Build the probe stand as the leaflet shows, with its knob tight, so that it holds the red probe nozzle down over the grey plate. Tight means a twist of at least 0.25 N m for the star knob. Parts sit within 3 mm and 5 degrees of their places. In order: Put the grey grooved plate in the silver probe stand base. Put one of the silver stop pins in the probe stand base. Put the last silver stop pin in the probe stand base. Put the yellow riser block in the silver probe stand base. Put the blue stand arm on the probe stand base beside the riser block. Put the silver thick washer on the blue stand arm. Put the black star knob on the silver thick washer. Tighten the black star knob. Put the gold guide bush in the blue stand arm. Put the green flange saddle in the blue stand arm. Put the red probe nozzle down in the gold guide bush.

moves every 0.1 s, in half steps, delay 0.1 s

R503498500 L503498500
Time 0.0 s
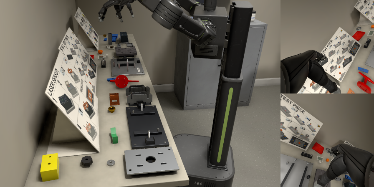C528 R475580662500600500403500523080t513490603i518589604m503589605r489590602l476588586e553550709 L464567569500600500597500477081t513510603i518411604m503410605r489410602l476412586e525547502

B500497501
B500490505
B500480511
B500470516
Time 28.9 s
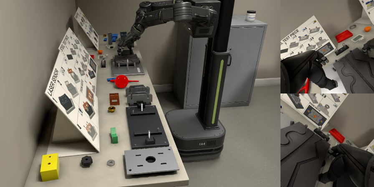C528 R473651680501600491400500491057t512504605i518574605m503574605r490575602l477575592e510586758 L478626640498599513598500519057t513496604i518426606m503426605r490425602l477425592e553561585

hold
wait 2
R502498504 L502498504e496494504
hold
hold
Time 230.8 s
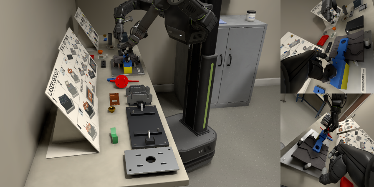C528 R466626678499600501492500400020t513517590i514562592m505537562r492534556l482533550e496577769 L479634622500600501584500446014t496480605i530443606m505463558r492466554l482467548e540536579

Lt506507500i494493500
Lt515508501i486492500
Lt519507500i482493500
Lt515503500i486498500
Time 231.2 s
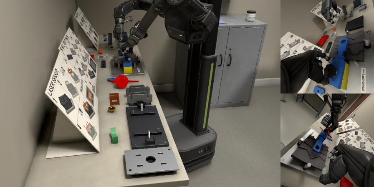C528 R466626678499600501492501400020t513517590i514562592m505537562r492534556l482533550e496577769 L479634622500600501584500446020t497483605i528438606m505463558r492466554l482467548e540536579

L503500500t508496499i493505499
Lt503489499i499512499
Lt501486498i501514498
Lt498489498
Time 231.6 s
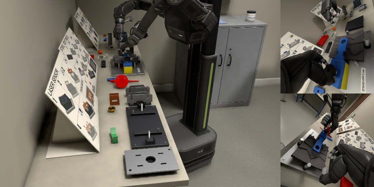C528 R466626678499600501492500400020t513517590i514562592m505537562r492534556l482533550e496577769 L479634622500600501584500446022t514485605i512437605m505463558r492466554l482467548e540536579

Lt497489498i503511498
Lt495489498i504511498
Lt494488498i506512497
Lt492487498i506513497
Lt492485499i506514498
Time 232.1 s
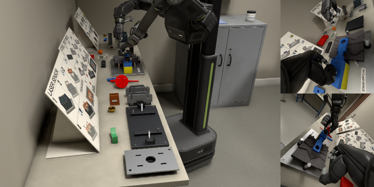C528 R466626678499600501492500400020t513517590i514562592m505537562r492534556l482533550e496577769 L479634622500600501584500446021t512484605i514438606m505463558r492466554l482467548e540536579

Lt493484499i505514498
Lt495483499i503514498
Li501514497
Lt499489499i500509498
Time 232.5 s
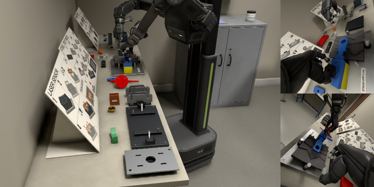C528 R466626678499600501492501400020t513517590i514562592m505537562r492534556l482533550e496577769 L479634622500600501584500446018t503482606i525441606m505463558r492466554l482467548e540536579

Lt495495499i502503499
Lt492500498i503498500
Lt494501499i502497500
Lt502505499i497493500
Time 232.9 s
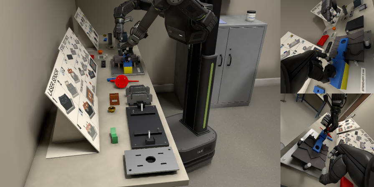C528 R466626678499600501492500400020t513517590i514562592m505537562r492534556l482533550e496577769 L480634622500600501584500446015t497480605i530443605m505463558r492466554l482467548e540536579

Lt511508500i489492500
Lt517508500i484492500
Lt499500500i501500500
Lt501500500i499500500m500500502
